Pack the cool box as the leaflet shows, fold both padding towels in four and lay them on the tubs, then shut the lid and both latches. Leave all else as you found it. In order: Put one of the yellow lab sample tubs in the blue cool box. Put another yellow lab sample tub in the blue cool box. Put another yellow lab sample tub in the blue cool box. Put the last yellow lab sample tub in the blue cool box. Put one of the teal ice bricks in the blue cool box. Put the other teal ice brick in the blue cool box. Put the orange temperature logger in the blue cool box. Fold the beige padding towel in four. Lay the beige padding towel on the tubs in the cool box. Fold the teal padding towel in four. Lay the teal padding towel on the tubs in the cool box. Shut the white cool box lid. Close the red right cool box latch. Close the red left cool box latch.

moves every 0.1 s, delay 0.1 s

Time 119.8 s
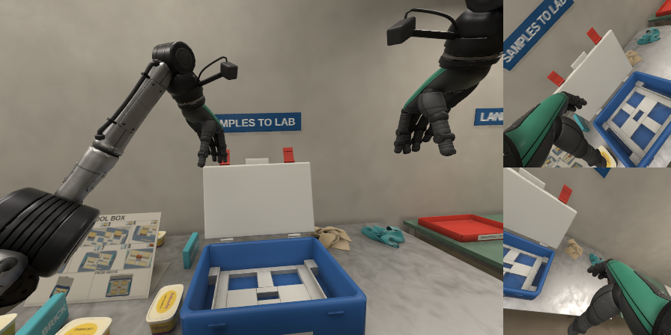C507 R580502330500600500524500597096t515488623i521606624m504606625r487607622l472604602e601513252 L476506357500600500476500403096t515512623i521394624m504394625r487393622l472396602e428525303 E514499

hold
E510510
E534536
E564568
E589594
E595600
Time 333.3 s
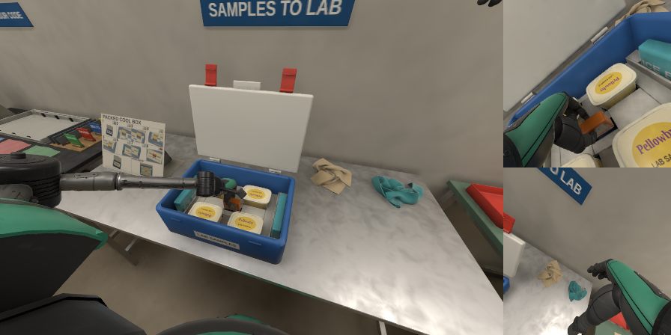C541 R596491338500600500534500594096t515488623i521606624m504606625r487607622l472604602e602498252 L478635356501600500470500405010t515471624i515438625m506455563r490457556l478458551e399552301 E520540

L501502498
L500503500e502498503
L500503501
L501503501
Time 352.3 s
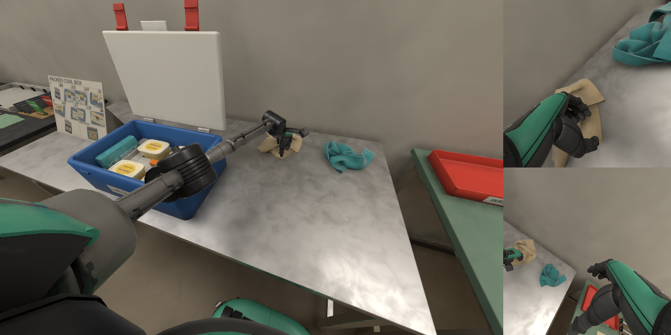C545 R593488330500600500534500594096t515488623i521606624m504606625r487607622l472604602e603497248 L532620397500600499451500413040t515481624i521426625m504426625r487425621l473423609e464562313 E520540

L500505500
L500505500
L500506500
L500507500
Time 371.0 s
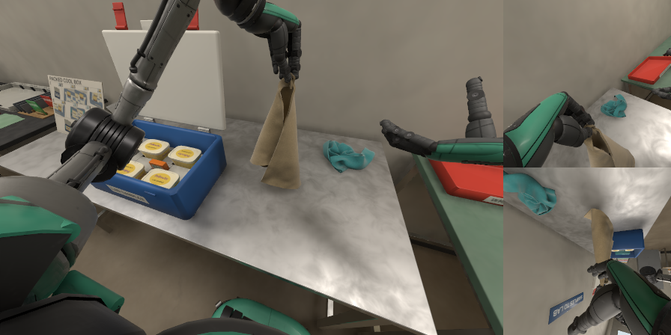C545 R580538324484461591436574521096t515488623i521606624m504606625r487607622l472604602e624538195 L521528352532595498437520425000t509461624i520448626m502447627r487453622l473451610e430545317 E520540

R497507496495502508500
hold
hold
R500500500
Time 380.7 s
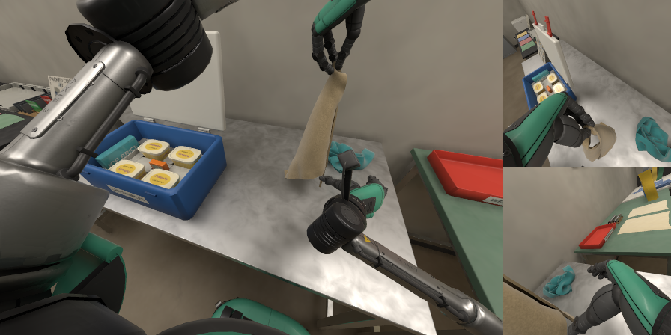C545 R558582321507550586600500492096t515488623i521606624m504606625r487607622l472604602e596584238 L544524355532594515580482443000t506461623i520451625m502445627r487451622l473451610e474504309 E520540

hold
hold
hold
hold
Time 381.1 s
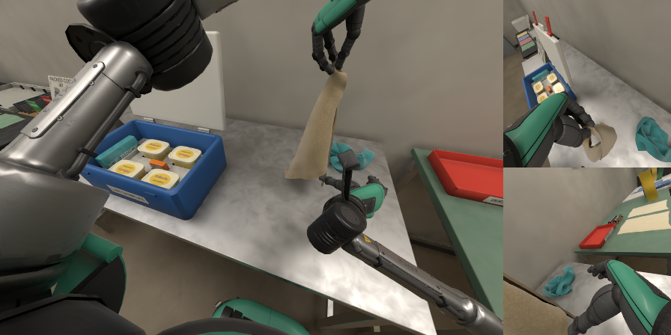C545 R558582321507550586600500492096t515488623i521606624m504606625r487607622l472604602e596584238 L544524354532594515580482443000t506461623i520451625m502445627r487451622l473451610e474504309 E520540

hold
hold
hold
hold
Rm500499500
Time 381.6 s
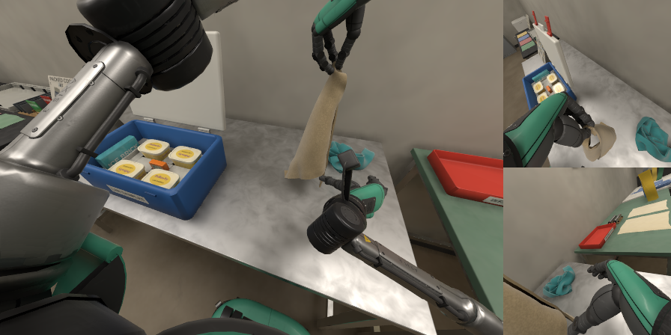C545 R558582321507550586600500492096t515488623i521606624m504606625r487607622l472604602e596584238 L544524354532594515580482443000t506461623i520451625m502445627r487451622l473451610e474504309 E520540

R498504498502500500500t500506501i500494501m500494500r500494500l500496502
R494509497503501500500t500511501i500489501m500488500r500488500l500491504e493509493
R490515496506501499500t500511501i500488501m500488500r500488500l500492504e487516489
R487518496508502499500t500512500i500488500m500488500r500488500e483519486
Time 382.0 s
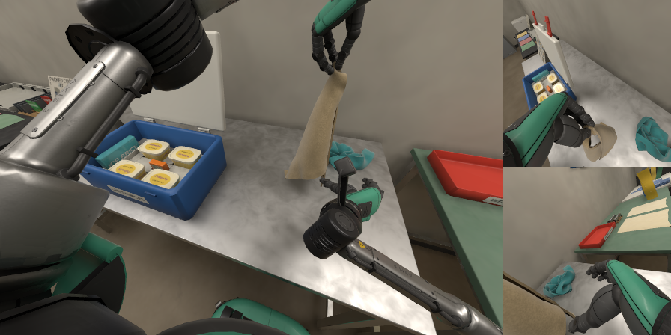C545 R557584320508548588600500491086t515496624i521597626m504598625r488598622l472598605e595586237 L544524355532594515580482443000t506461623i520451625m502445627r487451622l473451610e474504309 E520540

R487522496509503499500t500512500i500488500m500488500r500488500l500495503e481520484
R487522498510503499500t500512500i500489500m500488500r500488500l501490503e480518484
R487523502510502499500t500513500i500489500m500488500r500488500e480517486
R489520507509501499500t500505500i500498500m500499500r500495500l500490501e479515489
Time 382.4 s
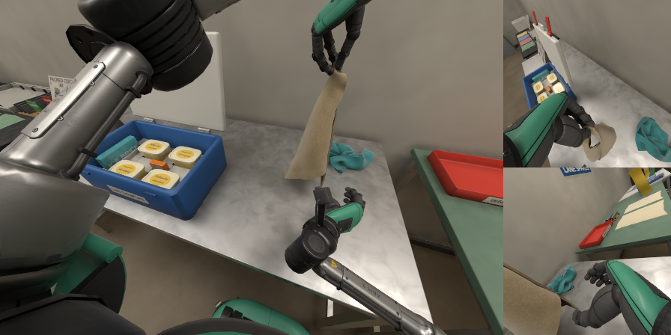C545 R552593319512535593599500488058t515510624i521583626m504583625r488583622l473588609e588594231 L544524355532594515580482443000t506461623i520451625m502445627r487451622l473451610e474504309 E520540

R493515514505501499500t501515498i500493499m500497499r500495500l499494499e480512494
R498510520t500501500i500497500m500497500l499502498e481509499
R500505519t500503500i500496500m500497500l500500499e485506501
R500503513t500512498i500491499m500494499l500498500e489504501
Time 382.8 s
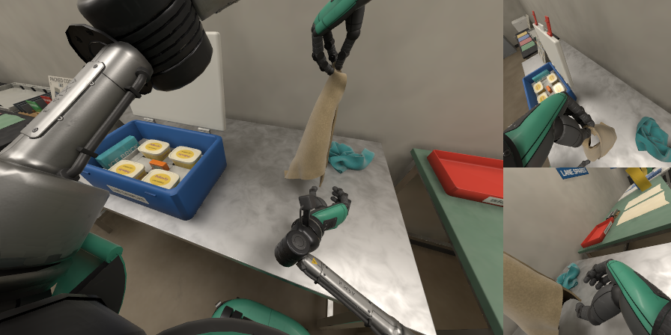C545 R549599326513529595599500486042t516520624i521576625m504578625r488577622l472582609e579599228 L544524355532594515580482443000t506461623i520451625m502445627r487451622l473451610e474504309 E520540

R500501507t500499500i500501500m500499500e495502500
Ri500502500
R500499500
hold
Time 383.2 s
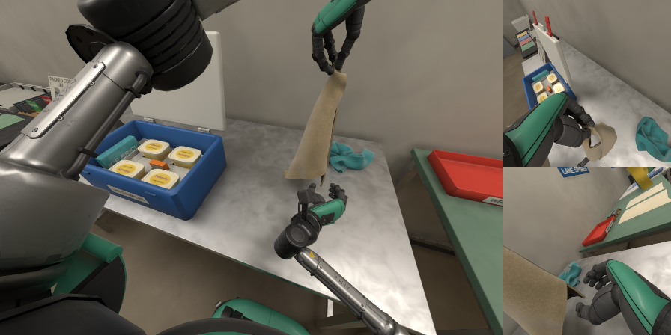C545 R549599328513529595599500487041t515520624i521575625m504576625r488577622l473579609e576600229 L544524355532594515580482443000t506461623i520451625m502445627r487451622l473451610e474504309 E520540

hold
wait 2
R501500503
R503501506e495502498
R504502509e493503498
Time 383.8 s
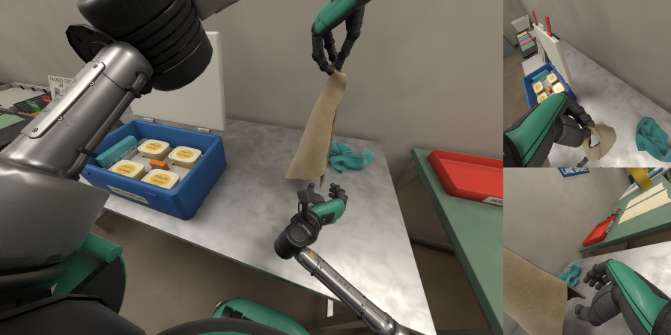C545 R550599329513529595599500487043t515518624i521576625m504576625r488577622l473579609e576600229 L544524355532594515580482443000t506461623i520451625m502445627r487451622l473451610e474504309 E520540

R505504511e493503499
R505504513
R505504513
R505502513
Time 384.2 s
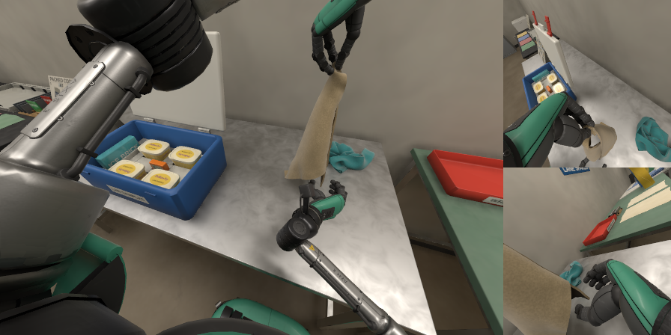C545 R552601333513530595599500487043t515518624i521576625m504577625r488577622l473579609e574601229 L544524355532594515580482443000t506461623i520451625m502445627r487451622l473451610e474504309 E520540

R505502512
R504502510
R503502507
R501501504
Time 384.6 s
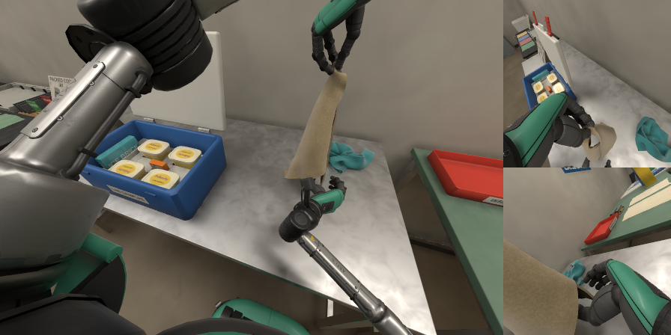C545 R553602338513529595599500486043t515518624i521576625m504577625r488577622l473579609e573600231 L544524355532594515580482443000t506461623i520451625m502445627r487451622l473451610e474504309 E520540

hold
hold
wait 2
Rt500502500i500498500m500498500r500497500l500498500
Rt500504500i500495500m500495500r500495500l500496500
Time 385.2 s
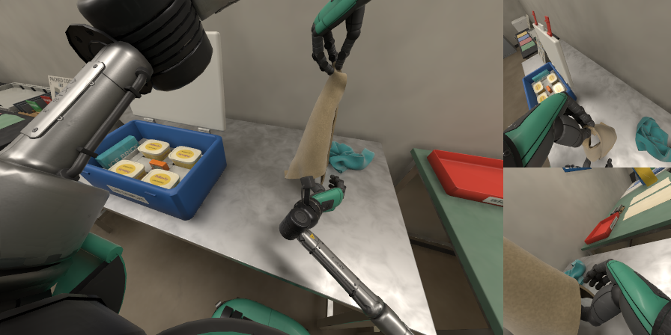C545 R554602339513529595599500487043t515518624i521576625m504576625r488577622l473579609e573600232 L544524355532594515580482443000t506461623i520451625m502445627r487451622l473451610e474504309 E520540

Rr500495500
Rt500504500i500495500m500495500r500495500l500496500
Rt500503500i500495500m500495500r500495500l500496500
Rt500503500m500495500r500495500l500496500
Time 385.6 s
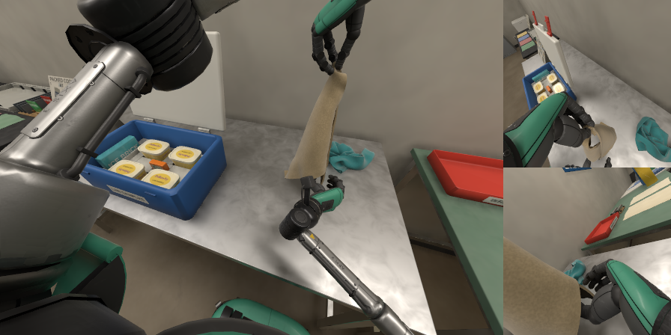C545 R554602339513529595599500487033t515522624i521570625m504571625r488571622l473574609e573600232 L544524355532594515580482443000t506461623i520451625m502445627r487451622l473451610e474504309 E520540

Rt499503500i500496500m500495500r500495500l500495500
Rt499503500i500495500m500495500r500495500l500495500
Rt500504500m500495500r500495500l500495500
Rt500504500i500495500m500495500r500495500l500495500
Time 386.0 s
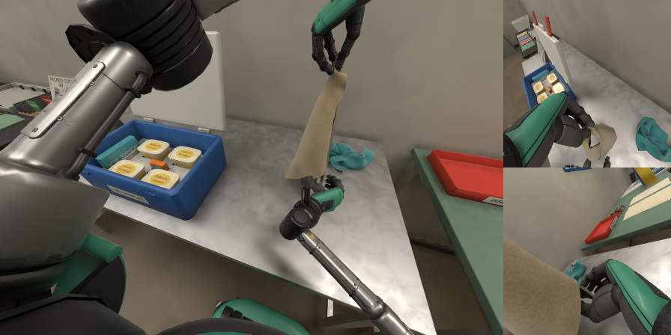C545 R554602339513529595599500487024t515526624i521565625m504564625r488564622l472568609e573600232 L544524355532594515580482443000t506461623i520451625m502445627r487451622l473451610e474504309 E520540

Rt500504500i500495500m500495500r500495500l500495500
Rt500504500i500495500m500495500r500495500l500494500
Rt500504500i500495500m500495500r500495500l500494500
Rt500504500i500495500m500495500r500495500l500494500
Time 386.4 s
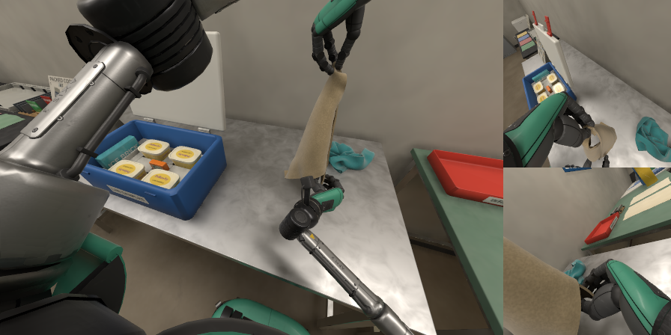C545 R554602339513529595599500487013t515530624i521559625m504558625r488558622l472562610e573600232 L544524355532594515580482443000t506461623i520451625m502445627r487451622l473451610e474504309 E520540

Rt500504500i500495500m500495500r500495500l500494500
Rt500504500i500495500m500495500r500494500l500494500
Rt500505500i500495500m500495500r500494500l500494500
Rt500505500i500494499m500495500r500494500l500494500
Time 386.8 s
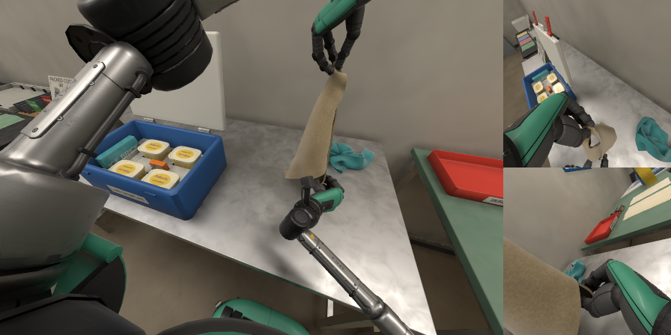C545 R554602339513529595599500487003t515535624i521553626m504552625r488552622l472554610e573600232 L544524355532594515580482443000t506461623i520451625m502445627r487451622l473451610e474504309 E520540

Rt500505500i500494499m500495500
Rt500507499m500495499
Rt500508498m500496498
Rt501517495i499491497m501494497
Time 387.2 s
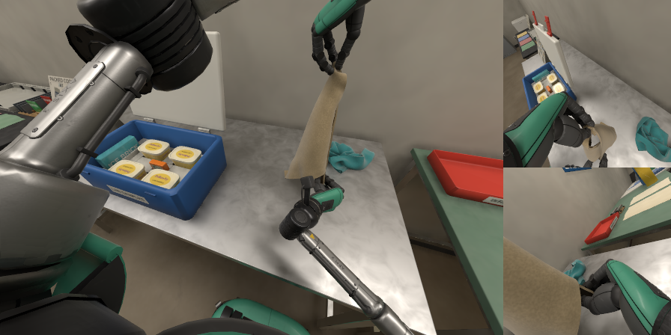C545 R554602339513529595599500487001t515535626i521550626m504550627r488547622l472549610e573600232 L544524355532594515580482443000t506461623i520451625m502445627r487451622l473451610e474504309 E520540

Rt502525491i498488495m501492496
Ri498487495m501492496
Rt502524490
hold
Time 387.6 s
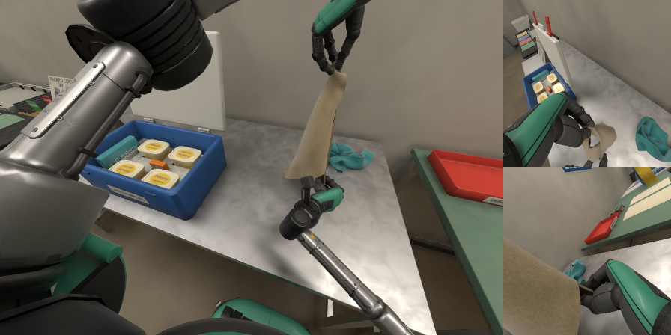C545 R554602339513529595599500487000t515536625i520550626m504551627r488547622l472549610e573600232 L544524355532594515580482443000t506461623i520451625m502445627r487451622l473451610e474504309 E520540

hold
hold
hold
hold
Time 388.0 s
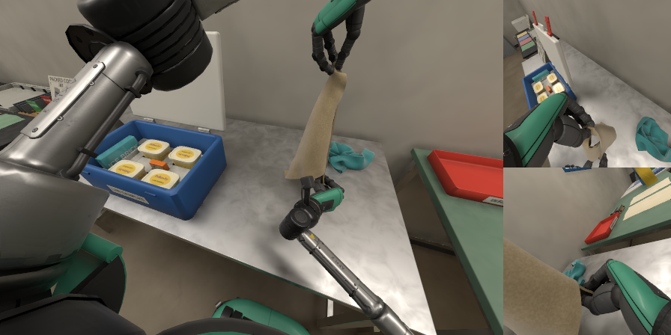C545 R554602339513529595599500487000t515535625i520549625m504550627r488547622l472549610e573600232 L544524355532594515580482443000t506461623i520451625m502445627r487451622l473451610e474504309 E520540

R502497499499498499500 L497498500501503500500
R504494498498496497500 L493497500501507501500e486495503
R508491496496494495500 L487496500501511501500e475490504
R509488495494492493500 L484496500502514502500e469490504
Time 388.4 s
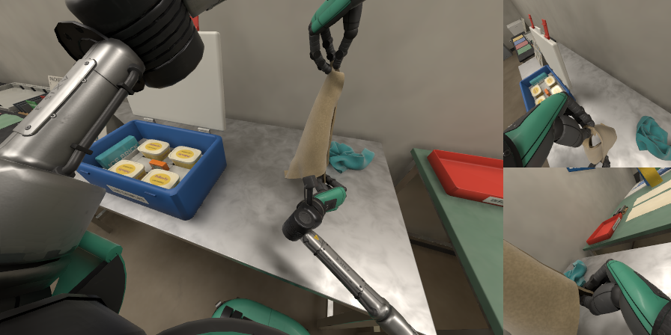C545 R555601339510531594599497490000t515535625i520549625m504550627r488547622l472549610e575600231 L543523355532594514577483438000t506461623i520451625m502445627r487451622l473451610e471503310 E520540

R509485494493491492500 L483496499502516502500e468491504
R509485493493491492500t502525491 L484497498502517502500e467489501
R509484494494491492500 L484497498502517502500e468490500
R509485494494491493500 L484498498502517502500e470495501
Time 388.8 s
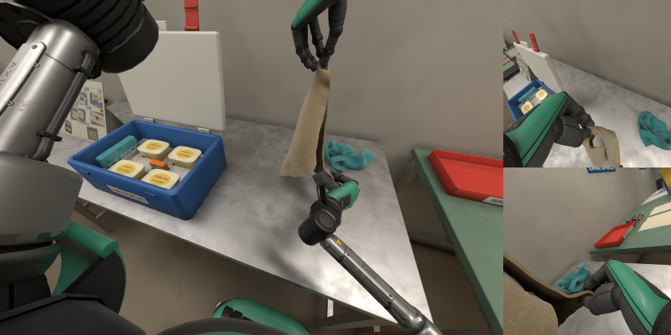C545 R558595336502540592599486504000t515535625i520549625m504550627r488547622l472549610e584597228 L536522354532594510561487422000t506461623i520450625m502445627r487451622l473451610e458499311 E520540

R508484495493491493500 L485498499502516502500
R508484496493491492500 L485497499502516502500
R507483496493491492500 L485497498502517502500
R508482494494491492500 L485496498502517502500
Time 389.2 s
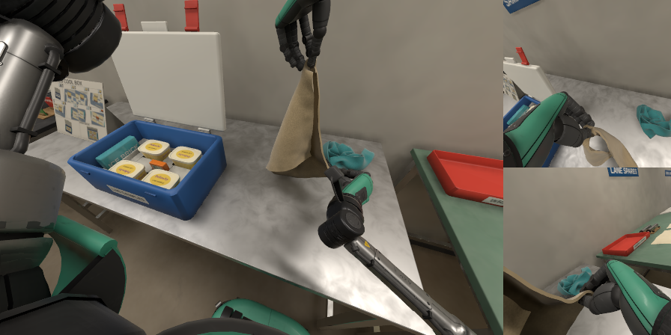C545 R561590334496548587595476518000t515536625i520550625m504550627r488547622l472549610e592593225 L530522353531595505541492409000t507461623i520450625m502445627r487452622l473451610e446499312 E520540

R507481494494491493500e522484497 L486497498501517502500
R506482494493491493500e521483498 L487498497501516502500
R506482494493492492500e519483498 L488499496502516502500
R506481494493491492500 L488499496502516502500
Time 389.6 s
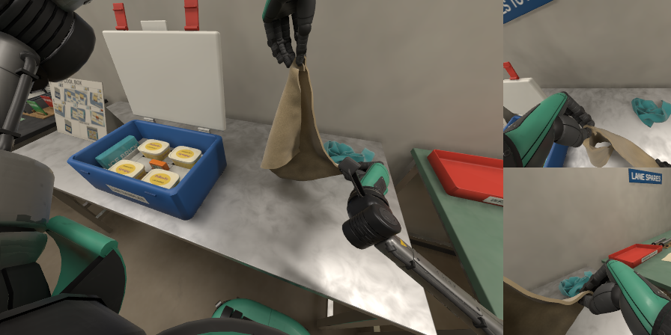C545 R564582332490557582589469532000t515536625i520550625m504550627r488547622l472549610e601586224 L524520352529596501519495402000t507461624i520450625m502445627r487452622l473451610e436501312 E520540

R505482494493491492500 L487500496502517502500
R505482494493491493500 L486500496502517502500
R504482494494491493500 L486500497502517502500
R505481495494491493500 L488499497502516502500
